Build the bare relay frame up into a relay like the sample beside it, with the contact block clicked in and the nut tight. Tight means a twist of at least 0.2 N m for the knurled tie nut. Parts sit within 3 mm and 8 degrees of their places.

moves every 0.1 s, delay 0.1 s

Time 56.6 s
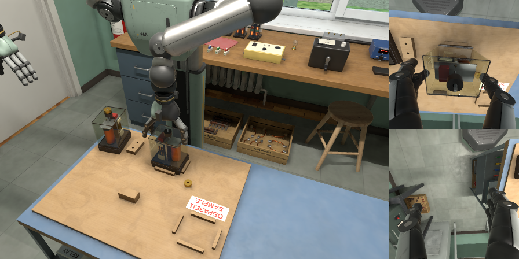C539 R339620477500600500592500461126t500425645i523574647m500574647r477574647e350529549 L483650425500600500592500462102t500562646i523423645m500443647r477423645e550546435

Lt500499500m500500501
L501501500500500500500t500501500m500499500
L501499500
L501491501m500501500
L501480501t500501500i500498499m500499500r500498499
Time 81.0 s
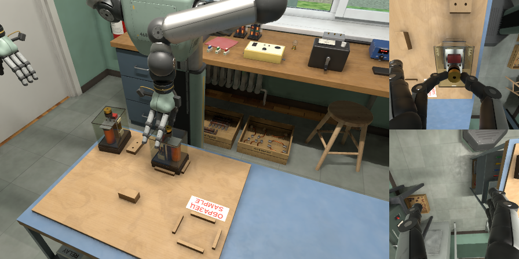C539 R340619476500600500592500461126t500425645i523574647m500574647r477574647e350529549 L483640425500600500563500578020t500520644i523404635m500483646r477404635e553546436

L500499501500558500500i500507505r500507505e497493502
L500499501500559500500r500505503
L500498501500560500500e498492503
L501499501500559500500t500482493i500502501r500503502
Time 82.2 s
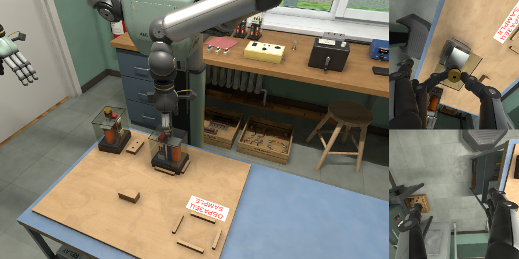C539 R340620476500600500592500461126t500425645i523574647m500574647r477574647e350529549 L484640425500600500478500402020t500520644i523419643m500483646r477420644e551539439

L500499501500559500500e499502498
L500499501500559500500
L500499501500559501500
L500499501500559500500
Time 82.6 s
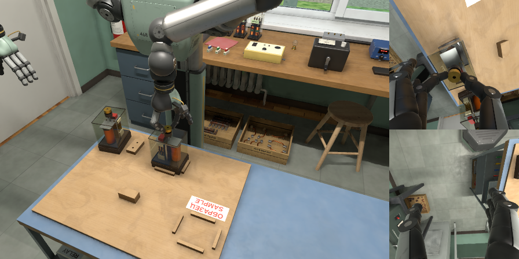C539 R340619476500600500592500461126t500425645i523574647m500574647r477574647e350529549 L484640425500600500411500455020t500520644i523422645m500483646r477422645e551539439

L500499501500560500500e499503498
L500499501500558500500
L500500501500558500500
L500500501500560500500
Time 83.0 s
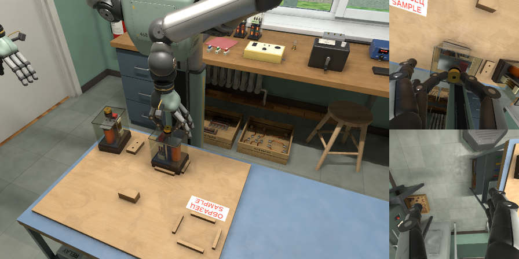C539 R340620476500600500592500461126t500425645i523574647m500574647r477574647e350529549 L484640424500600500409500542020t500520644i523422645m500482646r477422645e551539439

L500499501500560500500e500504498
L501499501500559500500
L501500500500554500500
L501500500500534500500
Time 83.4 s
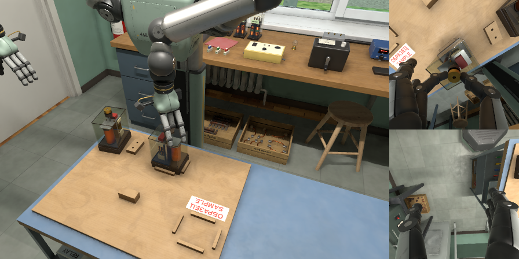C539 R339620477500600500592500461126t500425645i523574647m500574647r477574647e350529549 L483640425500600500474500596020t500520644i523422645m500483646r477422645e551539439

hold
hold
hold
L501499500500501500500t500491497m500513495
Lt500499500m500501500
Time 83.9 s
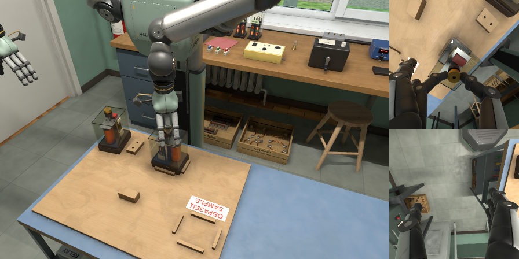C539 R339620477500600500592500461126t500425645i523574647m500574647r477574647e350529549 L483640425500600500484500599020t500520644i523422645m500482646r477422645e551539439

Lt500501500m500499500
L501499501500495501500
L501499501500474501500t500500499m500499500
L501499501500453500500t500500499e500504497
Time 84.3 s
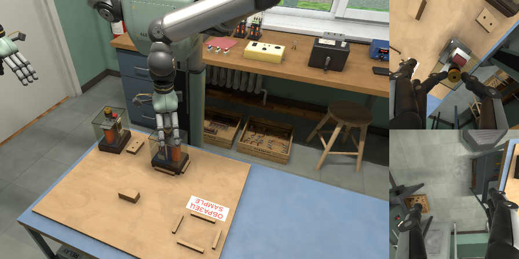C539 R339620477500600500592500461126t500425645i523574647m500574647r477574647e350529549 L483640425500600500477500597024t500522645i523422645m500480646r477422645e552540439

L501500501500443500500t500503500m500496500
L501500502500441500500t500504500
L501500502500441500500t500503500i500496498r500496498e501506497
L501499501500441500500i500486492m500498500r500487493
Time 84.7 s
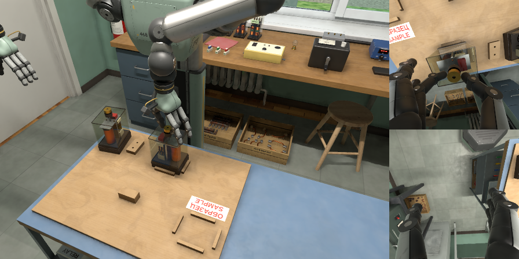C539 R339620476500600500592500461126t500425645i523574647m500574647r477574647e350529549 L483640425500600500412500547030t500525644i523422645m500477646r477422645e552542437

L501499501500441500500t500501500i500483491r500486492
L501500501500441500500i500487492r500487492e500506497
L501500501500440500500i500489492r500489492
L500499501500441500500i500495496r500491493
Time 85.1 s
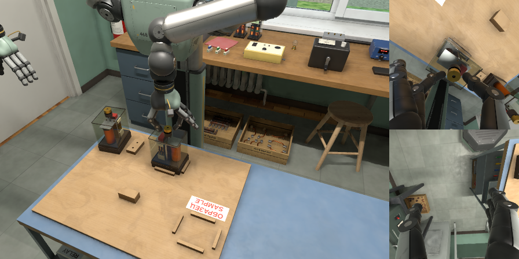C539 R339620477500600500592500461126t500425645i523574647m500574647r477574647e350529549 L484640425500600500408500460033t500526644i523404635m500476646r477406636e553545436

L500499501500442500500r500493494e499504498
L501500501500441500500i500496496e497496501
L501499501500440500500i500497497e497495501
L501499501500441500500i500497497
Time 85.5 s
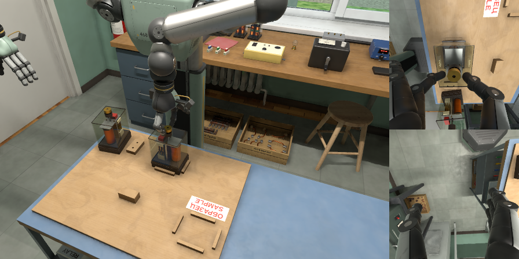C539 R339620476500600500592500461126t500425645i523574647m500574647r477574647e350529549 L483640425500600500474500403033t500526644i523400632m500476646r477398630e553545436

L501500501500442500500i500497498r500499500e500507497
L501501501500442500500e497497501
L500499500500440500500i500497497e497493502
L500498501500442500500
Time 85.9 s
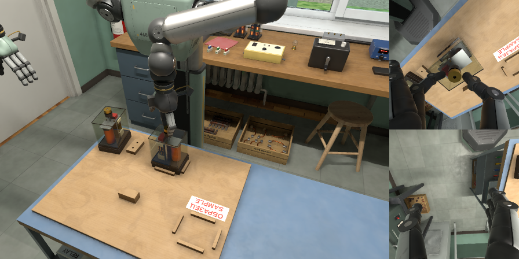C539 R340620476500600500592500461126t500425645i523574647m500574647r477574647e350529549 L483641425500600500558500419033t500526644i523399630m500476646r477397629e552545436

L500499501500441500500i500499499
L501499500500440500500e499499500
L501499500500440501500e498492503
L501498501500442500500
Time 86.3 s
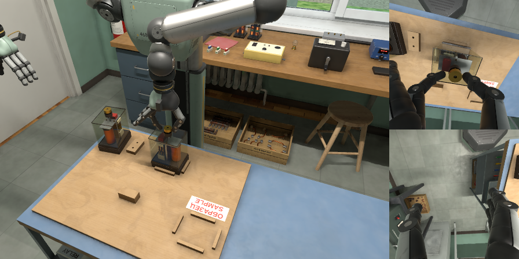C539 R339620476500600500592500461126t500425645i523574647m500574647r477574647e350529549 L483640424500600500600500494033t500526644i523397629m500476646r477397629e552545436

L501499501500440500500
L501500500500440500500e500507497
L502500501500440500500
L501500501500446500500e499501499
